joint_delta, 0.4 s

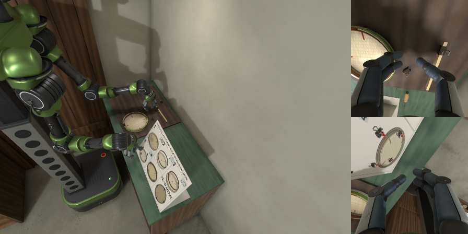R joints 37 -15 131 39 -100 119, 352 -338 98, 0 -1 -100, -79 -61 0, 13, tips 0 -15 145, 12 15 147, -12 15 147. L joints -25 23 84 -16 -75 -153, 604 3 80, -8 0 -100, 100 4 -8, 28, tips 0 23 146, 12 -22 147, -12 -22 146. Torso joints 636. Base. Camera 253 -890 1035, 38 56 -74, 88 -47 10

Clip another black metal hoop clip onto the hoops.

R501499501500499499501t500499501i500500499m500500500 L550593334515609465500t500500500i500500500m500500500 B500500500
